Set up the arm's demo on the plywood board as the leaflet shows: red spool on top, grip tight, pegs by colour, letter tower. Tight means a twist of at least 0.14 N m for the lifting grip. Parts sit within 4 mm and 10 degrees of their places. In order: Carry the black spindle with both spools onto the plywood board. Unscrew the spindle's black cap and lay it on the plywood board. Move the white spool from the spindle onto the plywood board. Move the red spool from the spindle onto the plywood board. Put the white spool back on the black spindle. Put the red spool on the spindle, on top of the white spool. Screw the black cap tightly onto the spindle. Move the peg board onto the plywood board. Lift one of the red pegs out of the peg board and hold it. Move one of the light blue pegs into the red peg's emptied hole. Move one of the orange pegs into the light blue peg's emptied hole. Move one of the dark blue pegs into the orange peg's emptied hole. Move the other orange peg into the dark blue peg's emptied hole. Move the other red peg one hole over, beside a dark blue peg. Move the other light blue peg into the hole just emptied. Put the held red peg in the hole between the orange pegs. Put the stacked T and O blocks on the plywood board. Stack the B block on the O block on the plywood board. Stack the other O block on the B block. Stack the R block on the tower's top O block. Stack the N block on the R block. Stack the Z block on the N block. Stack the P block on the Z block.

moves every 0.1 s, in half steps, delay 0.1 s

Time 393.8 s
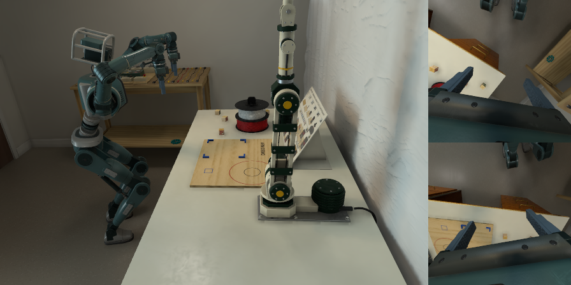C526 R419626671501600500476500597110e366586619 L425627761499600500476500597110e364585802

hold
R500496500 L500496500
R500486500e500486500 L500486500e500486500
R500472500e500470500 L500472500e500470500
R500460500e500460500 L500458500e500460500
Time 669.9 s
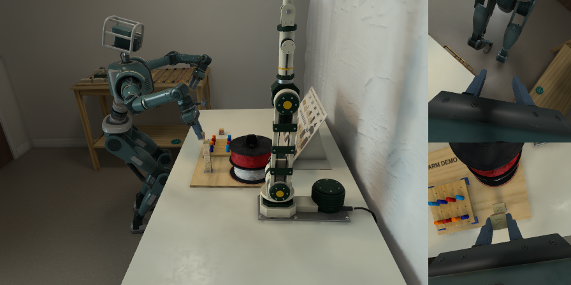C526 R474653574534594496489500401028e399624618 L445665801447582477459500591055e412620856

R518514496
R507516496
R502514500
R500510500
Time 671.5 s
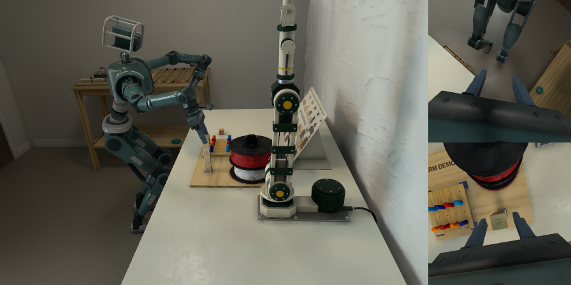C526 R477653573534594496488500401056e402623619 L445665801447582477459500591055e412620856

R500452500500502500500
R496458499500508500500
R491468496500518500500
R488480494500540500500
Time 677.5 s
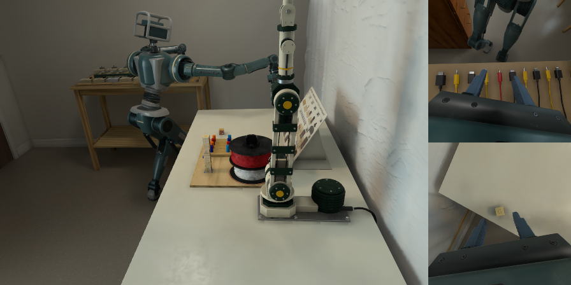C526 R594677761519594472417500444056e511629759 L411665916479582446407500536055e349620931

R509562496
R505538497
R503518497
hold
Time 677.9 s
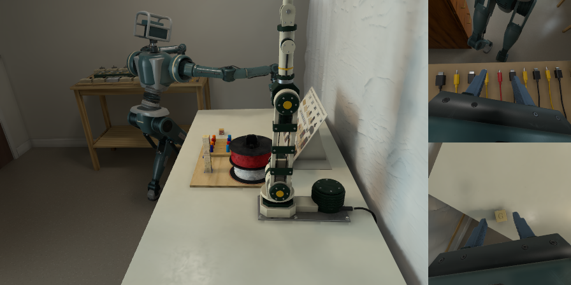C526 R595684760519594472417500444056e511632760 L411665916479582446407500536055e349620931

hold
hold
R500500500
hold
R498500500
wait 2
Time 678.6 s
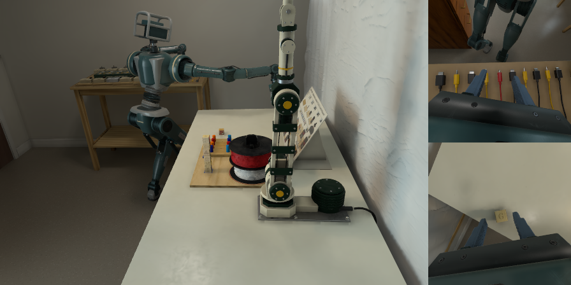C526 R595684760519594472417500444056e511632760 L411665916479582446407500536055e349620931

hold
R502518498
R501536494
R501546494
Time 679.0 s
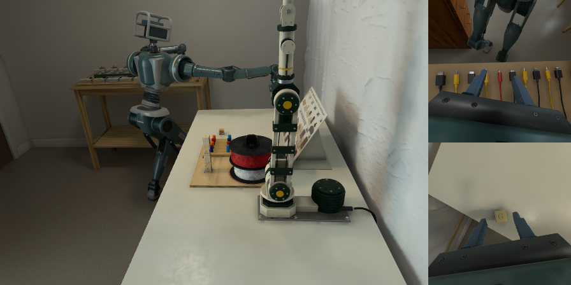C526 R595687760519594472417500444056e511633760 L411665916479582446407500536055e349620931

R502546498
R500540500
R500530500
R500516500
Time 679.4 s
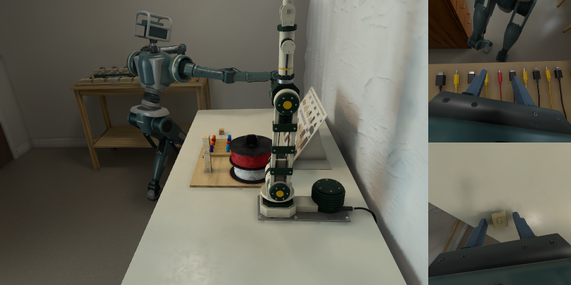C526 R595696759519594472417500444056e511636762 L411665916479582446407500536055e349620931

R500504500
hold
hold
R500500500500500500460
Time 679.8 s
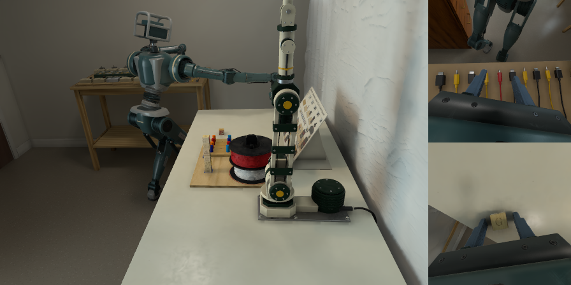C526 R595697759519594472417500444056e511636762 L411665916479582446407500536055e349620931

R500500500500500500460
R500500500500500500460
R500500500500500500460
R500500500500500500467
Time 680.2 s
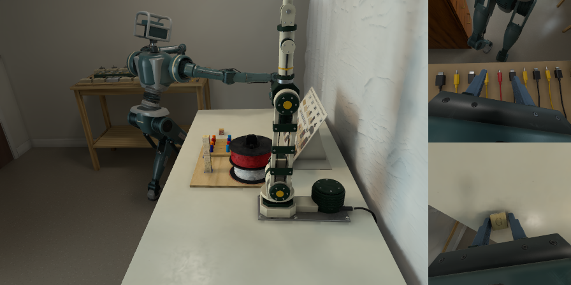C526 R595697759519594472417500444029e511637762 L411665916479582446407500536055e349620931

hold
R500496500
R500480500
R500462500
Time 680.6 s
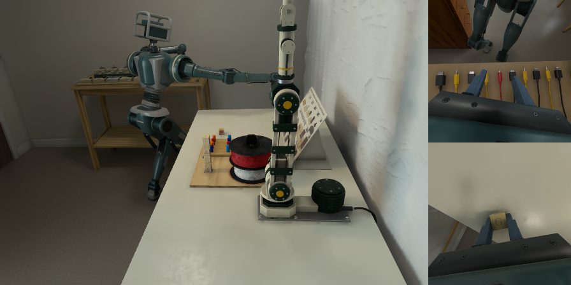C526 R595695759519594472417500444028e511636762 L411665916479582446407500536055e349620931

R499456504500492500500
R494460512500482500500
R490464521500464500500
R486468530500444500500
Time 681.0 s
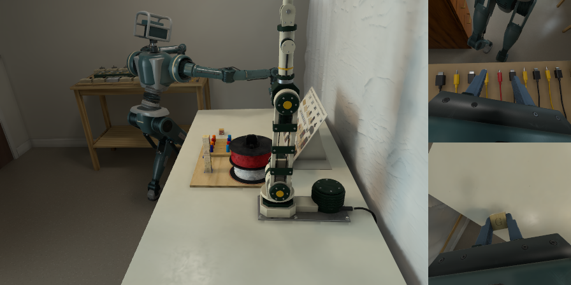C526 R594686762524594475427500432028e509632755 L411665916479582446407500536055e349620931

R482470537500434502500
R481470541502432502500
R481470541502432502500
R478470540500432502500
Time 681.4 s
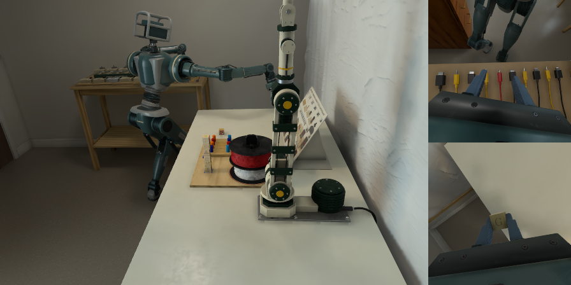C526 R590680769532594487464500407028e504626745 L411665916479582446407500536055e349620931

R478470540500432502500
R478470540502432502500
R478468540502432502500
R476468540500432500500
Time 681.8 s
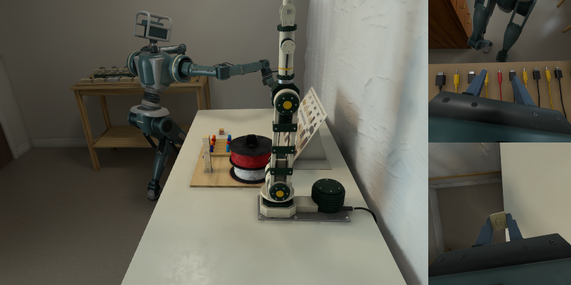C526 R585673778534594505516500401028e501622740 L411665916479582446407500536055e349620931

R475470543500432500500
R474470541502432502500
R474468539502432502500
R474468539500430500500
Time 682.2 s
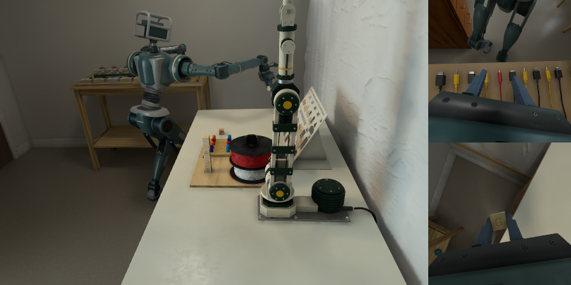C526 R580666787527594522563500422028e500622739 L411665916479582446407500536055e349620931

R474468539500430500500
R474470539500432502500
R472470537500432502500
R472470537500430500500
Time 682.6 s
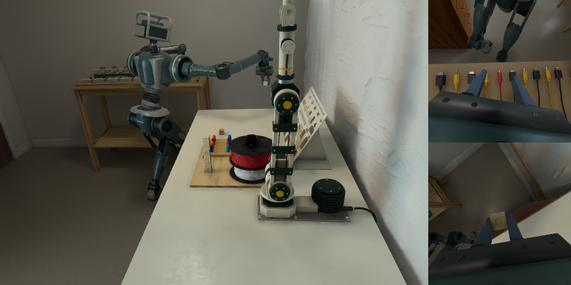C526 R573658797510594533596500471028e504624744 L411665916479582446407500536055e349620931

R472468537500430500500
R471468535500432500500e525506546 Le500500498
R471468533500432500500e526502550
R473468533500432502500e525500554
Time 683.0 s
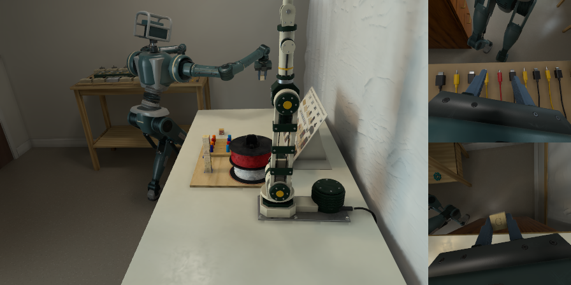C526 R566651805493594533597500523028e509626754 L411664916479582446407500536055e349620931

R476472530500438502500
R478474528500444500500
R479478523498448500500
R480478521498452500500
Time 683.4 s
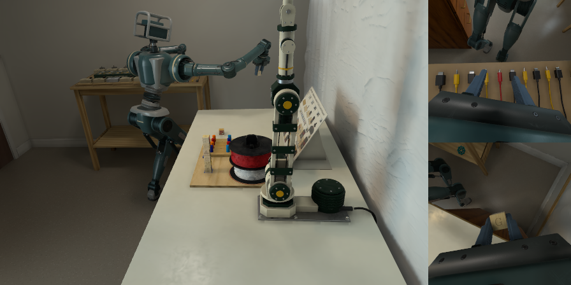C526 R561646811478594526578501563028e513624764 L411665916479582446407500536055e349620931

R484478518500458500500
R489484513502470500500
R494490508500482500500
R497496503500490500500
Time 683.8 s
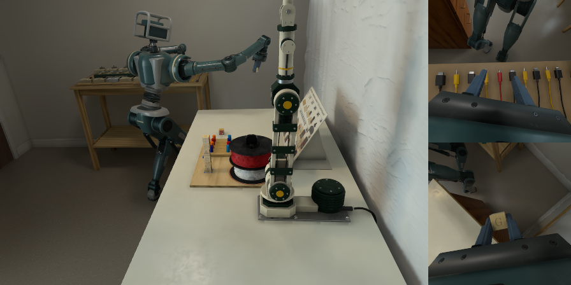C526 R558643814473594521561500579028e513616767 L411665916479582446407500536055e349620931

hold
hold
hold
B497500500
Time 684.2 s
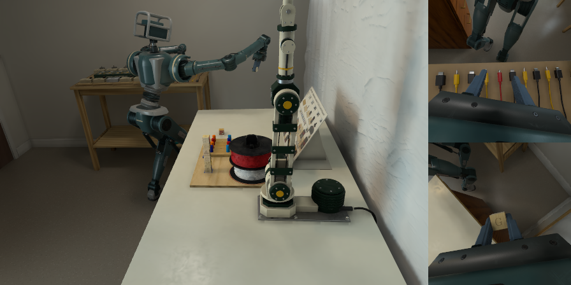C526 R558642814472594520559500581028e513616767 L411665916479582446407500536055e349620931

B488498500
B475497500
B463495500
B454494500
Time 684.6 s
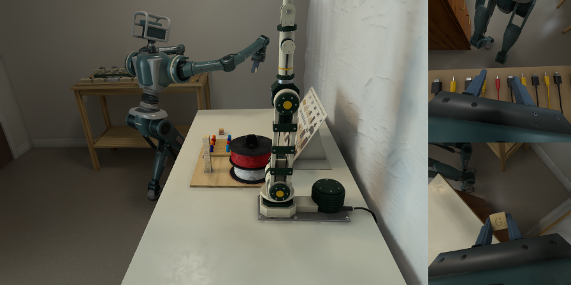C526 R552642803472594520559500581028e508616759 L405665905479581446407500536055e344620922

B446493500
B441492500
B438492501
B439492501
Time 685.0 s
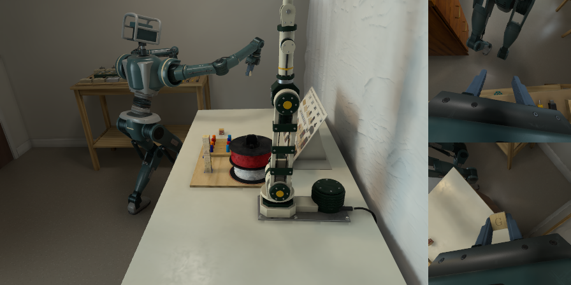C526 R539642780472594520559500581028e496616736 L392664882479582446406500535055e331620899

B442492500
B448493500
B456494500
B466496500
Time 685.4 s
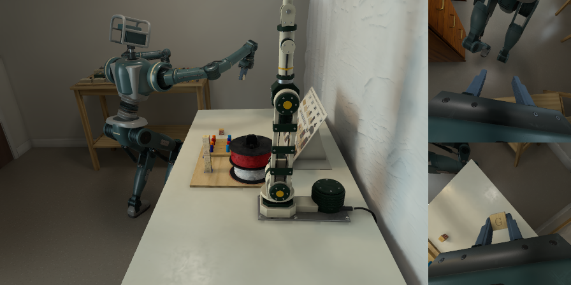C526 R529642762473594520559500581028e484616715 L382664864480582446406500535055e320620879

B478497500
B491499500
B498499497
B499496489
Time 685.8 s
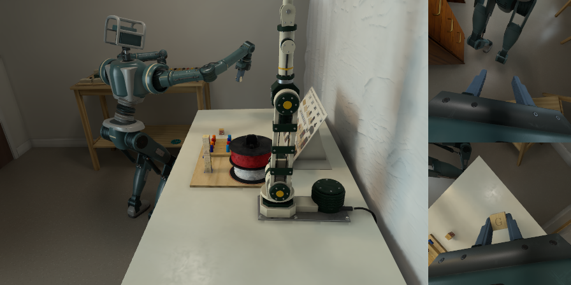C526 R527642756473594520559500581028e481616710 L380665859479582446407500536055e317620873

B497492479
B494488470
B492485462
B490483454
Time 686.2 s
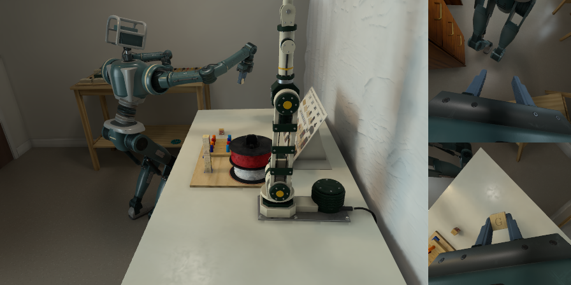C526 R529642737474594522566500575028e480616694 L391665851475582448410500544055e330620871

B489481446
B488478440
B487476435
B485474430
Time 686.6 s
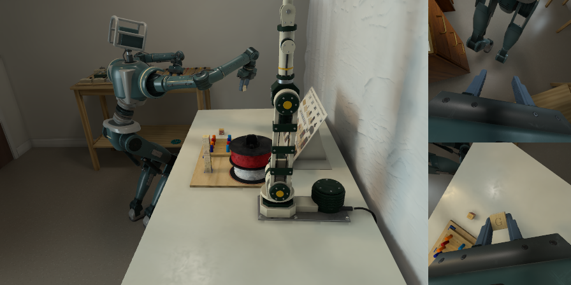C526 R527642695479594527578500562028e471616662 L413665833466582453419500559055e357620863

B484473424
B484472422
B484471421
B484471420
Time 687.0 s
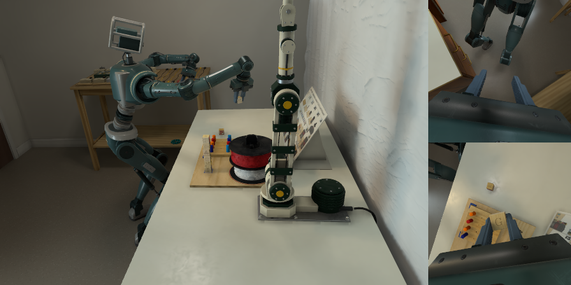C526 R511642635487594531592500539028e452616623 L438665799454581464438500579055e388620846

B484471420
B484472423
B485473425
B486474428
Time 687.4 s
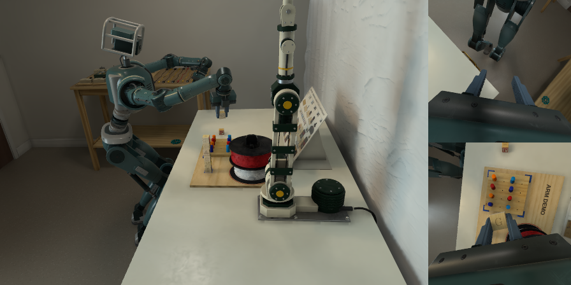C526 R488642593494594534598500519028e423616590 L451665768448582475456500590055e415620821

B487476435
B488478439
B489480445
B491483454
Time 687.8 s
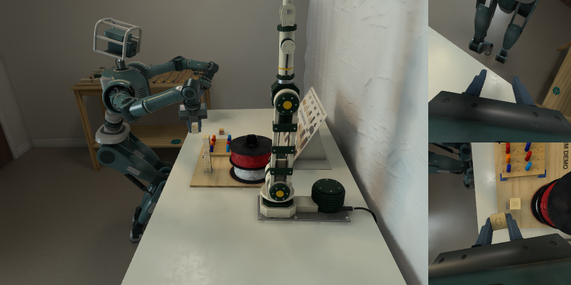C526 R457642557501594534600500498028e396616569 L456665736444582486476500597055e431620798

B493486461
B495489470
B496492479
B497495488
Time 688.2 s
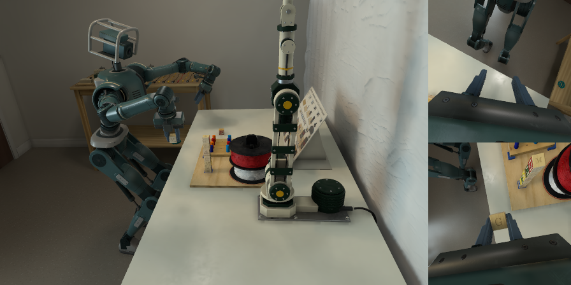C526 R443642545504594534600500490028e380616560 L457665723443582491483500599055e438620785

hold
hold
hold
hold
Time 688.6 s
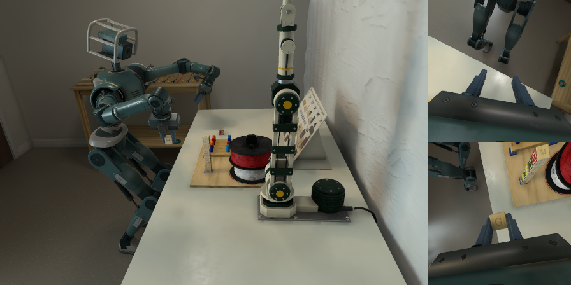C526 R442642544504594534599500490028e379616560 L457665723443582491484500599055e438620784

hold
R517500511
R535500521
R555500535
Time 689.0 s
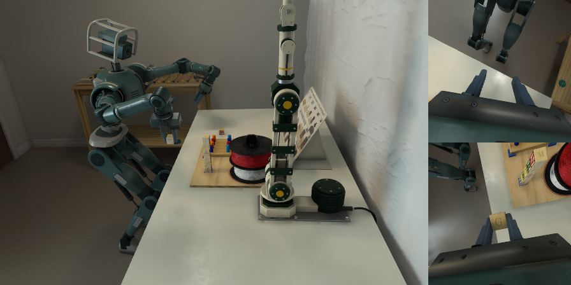C526 R447642547503594534599500490028e382615561 L457665722443582491484500599055e438620784

R572500545
R586502552
R591502555
R588500554
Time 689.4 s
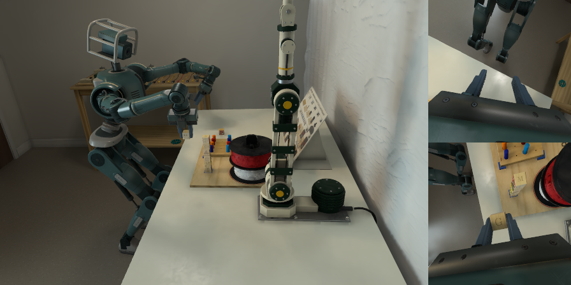C526 R466642559503594534599500490028e397613568 L457665722443582491484500599055e438620784

R579500550
R555508535
R533514519
R514510507
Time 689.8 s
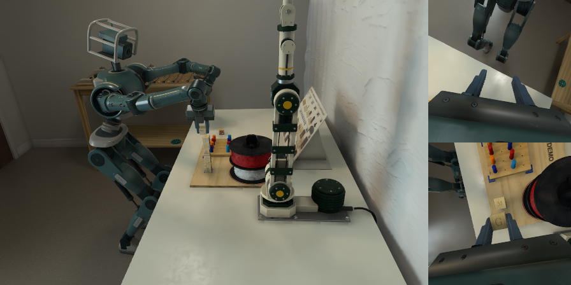C526 R477644565503594534599500490028e410611578 L457665722443582491484500599055e438620784

hold
hold
hold
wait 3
R502500500
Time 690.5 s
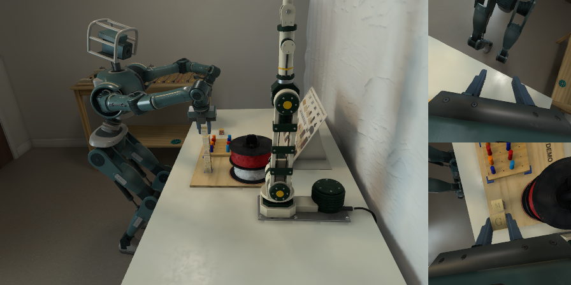C526 R477644565504594534599500490028e410612579 L457665722443582491484500599055e438620784

hold
hold
hold
R499504515500502500500
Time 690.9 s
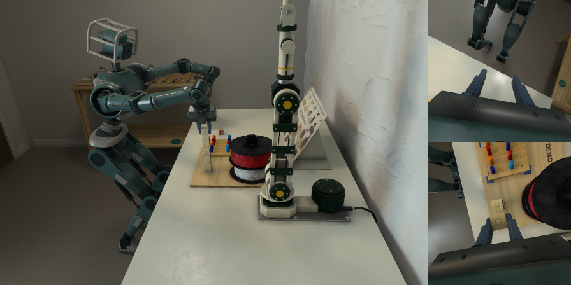C526 R477644565504594534599500490028e410611579 L457665722443582491484500599055e438620784

R499510531500504500500
R500512535
R499514533502502500500
R501518520
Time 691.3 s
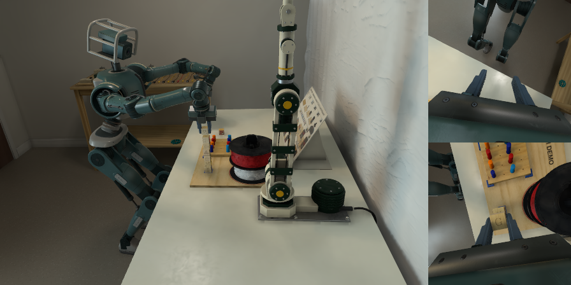C526 R477647572504594534599500487028e406615574 L457665722443582491484500599055e438620784

R499518506
R500516500
R500510500
hold
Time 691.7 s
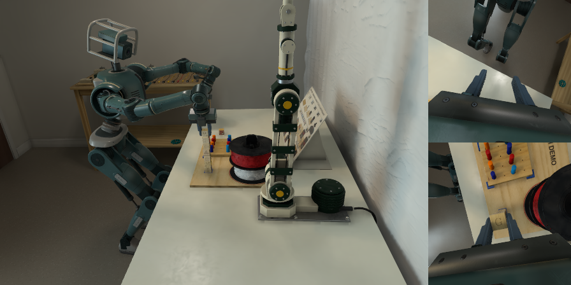C526 R477650573504594534599500487028e405617573 L457665722443582491484500599055e438620784

R500502500
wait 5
R500502500
hold
hold
R500502500498502500527
hold
R500502500500500500500
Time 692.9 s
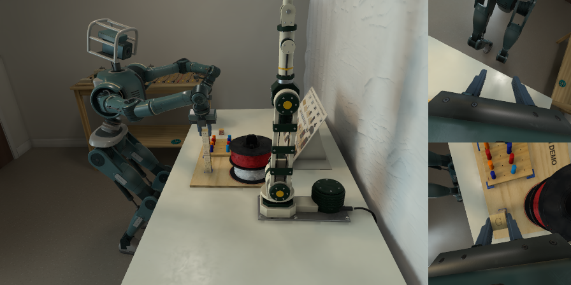C526 R477650573505594534599500486034e404617573 L457665722443582491484500599055e438620784

hold
hold
hold
R500488500
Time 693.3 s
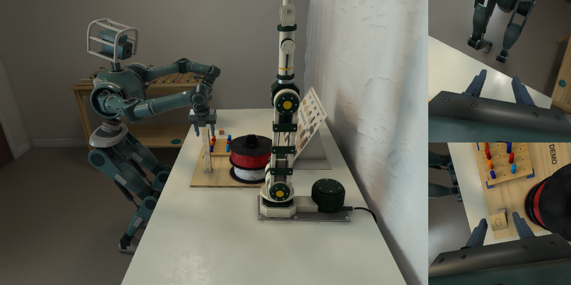C526 R477651573505594534599500487055e404617573 L457665722443582491484500599055e438620784

R500470500
R500454500
R500446502
R503450512
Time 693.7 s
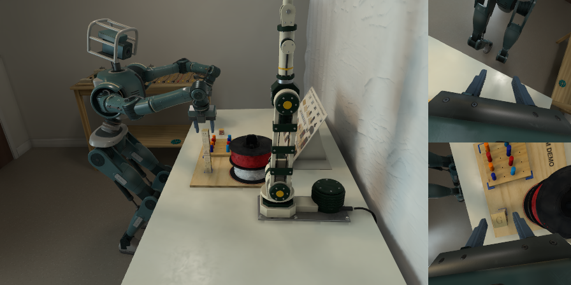C526 R477643573505594534599500487055e406613575 L457665722443582491484500599055e438620784

R505462532
R510478561500498500500
R515492593e505496503
R519500611500498500500
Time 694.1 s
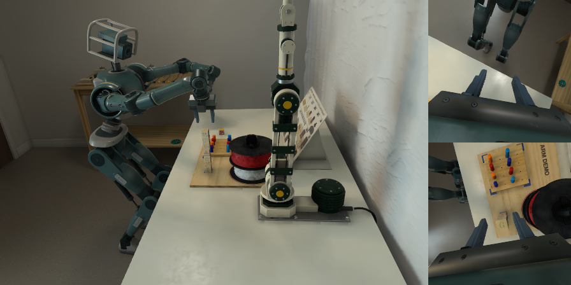C526 R479636586504594534599500488055e407610577 L457665722443582491484500599055e438620784

R521500618500496500500
R521502618500496500500
R519506619
R518514617500498500500
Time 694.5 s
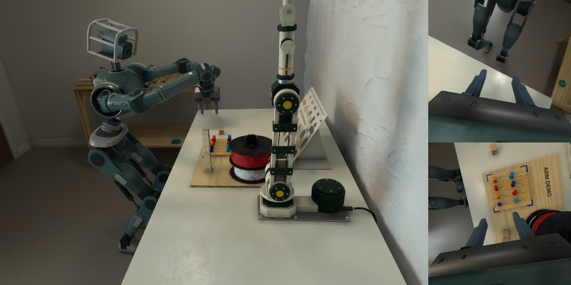C526 R483636609503594534599500490055e413611582 L457665722443582491484500599055e438620784

R518528615500496500500
R519544609502496500500
R517560601502496500500
R516570597
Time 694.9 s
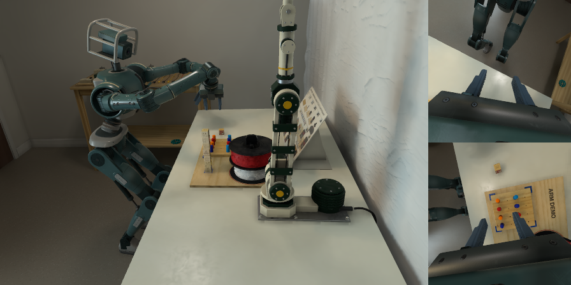C526 R488646637502594534600501493055e421615590 L457665722443582491484500599055e438620784

R515576593500496498500e530526540
R515580591e526526541
R514582589500498500500
R516580589500498500500
